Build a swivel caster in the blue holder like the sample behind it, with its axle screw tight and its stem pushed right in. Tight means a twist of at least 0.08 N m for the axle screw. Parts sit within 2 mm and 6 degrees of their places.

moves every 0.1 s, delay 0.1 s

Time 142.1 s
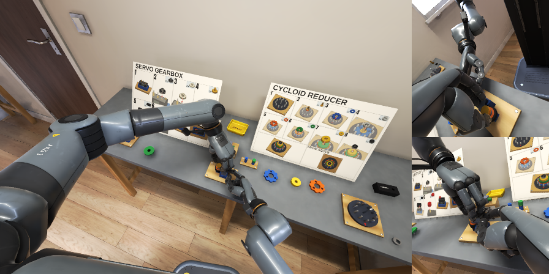C550 R517661323423556531536497593000t535577594i530610621m506540565r487538559e575620202 L514653342498600501427498568028t517476623i526431625m506432624r487459561e429580313

Ri500495501 L501500500500453499500i500499500r500500504
Ri500495502 L501500501500457499500m500499500
Ri500494502 L500501503500458499500
Ri500494502 L499501504501456499500
Ri500494502 L498501504501452500500
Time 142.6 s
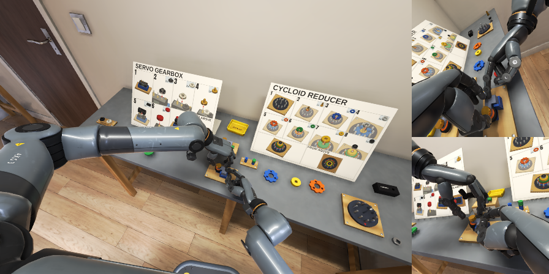C550 R517661323423556531536497593000t535577594i530610620m506540565r487538559e575620202 L514652342498600499401498489030t517477623i526430625m506430624r487460566e412580306

Ri500494502 L498501503501449500500
Ri500494502 L499502501501447500500
Ri500494502 L500502500502446500500
Ri500494502 L502502499502447500500
Ri500494502 L501502500501450501500
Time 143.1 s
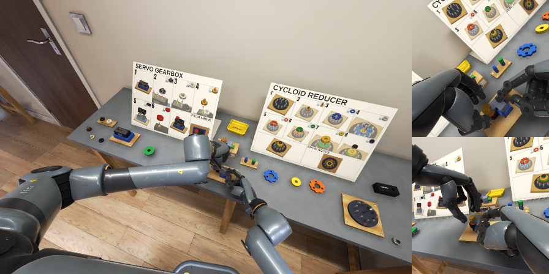C550 R517661323423556531536497593000t535577594i530610620m506540565r487538559e575620202 L513653343499600498449498414031t517477623i526430625m506429624r487460566e415601292

Ri500494503 L501504501501459501500
Ri500494503 L501505501501469501500
Ri500494502 L500503501501483501500
Ri500495502 L500501501501494501500
Ri500494502
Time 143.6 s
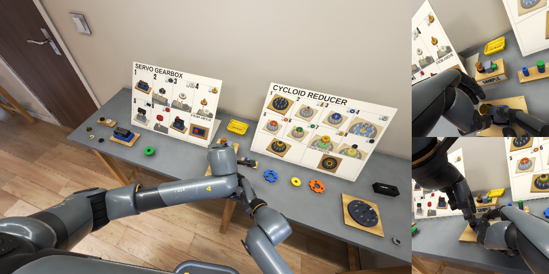C550 R517660323423556531536497593000t535577594i529610621m506540565r487538559e575620202 L513654342500600499511499401031t517477623i526430625m506429624r487460566e431613286

Ri500495502 L500501501
Ri500496501
Ri500496501
Ri500496501 Le502503495
Ri500495501 Le509513482
Ri500495502 Le516520471
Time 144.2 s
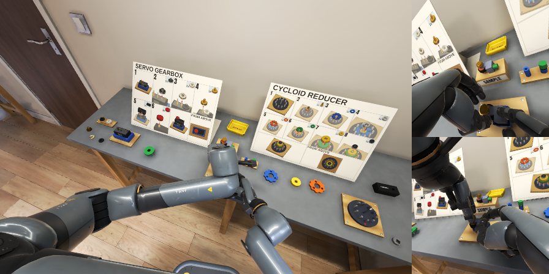C550 R517661323423556531536497593000t535577594i530610621m506540565r487538559e575620202 L513654343499600500512500401031t517477623i526430625m506429624r487460566e432614285

Ri500494502 Le520520467
Ri500494502 L500501501500500500500e523517467
Ri500494502 Le523514469
Ri500494502 Le515508480
Ri500494502
